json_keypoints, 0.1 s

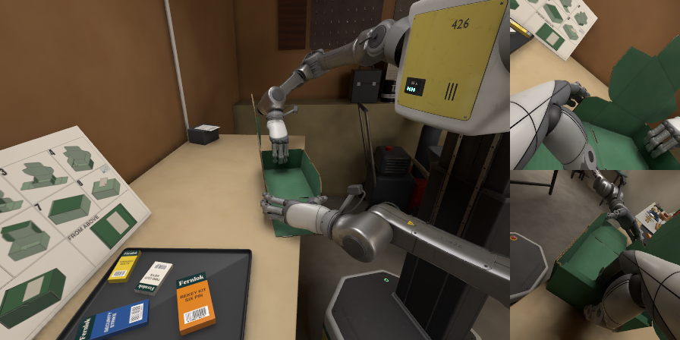R 404 -310 893, -1 -4 -100, 13 99 -4, 8, tips 17 39 133, 24 63 134, 6 63 134, -11 63 131. L 445 -34 902, -16 -97 -19, -99 17 0, 104, tips 6 32 122, 25 -131 123, 6 -132 122, -11 -133 118. Camera 636 527 1263, -14 -89 -43, -98 17 -4
{"right": {"points": [405.3, -305.1, 1013.3, 402.1, -323.9, 894.0, 405.7, -296.0, 892.9], "thumb": [16.7, 39.0, 133.2], "index": [23.8, 63.2, 134.1], "middle": [6.3, 63.5, 134.2], "ring": [-11.2, 63.1, 131.4]}, "left": {"points": [464.4, 82.0, 924.7, 384.0, -23.9, 901.4, 505.9, -44.4, 901.7], "thumb": [6.2, 31.9, 121.9], "index": [24.7, -131.1, 122.6], "middle": [6.5, -132.2, 122.2], "ring": [-11.0, -132.7, 118.2]}}

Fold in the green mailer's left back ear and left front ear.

{"right": {"points": [405.6, -305.1, 1012.9, 402.4, -322.6, 893.6, 405.8, -297.2, 892.5], "thumb": [17.3, 40.9, 132.7], "index": [23.8, 62.6, 133.9], "middle": [6.1, 63.2, 133.9], "ring": [-11.1, 63.0, 131.2]}, "left": {"points": [457.7, 83.2, 924.0, 380.0, -24.7, 900.7, 502.5, -42.0, 900.8], "thumb": [6.2, 33.9, 120.9], "index": [24.7, -122.1, 128.6], "middle": [6.5, -121.2, 130.2], "ring": [-11.0, -121.7, 126.2]}}
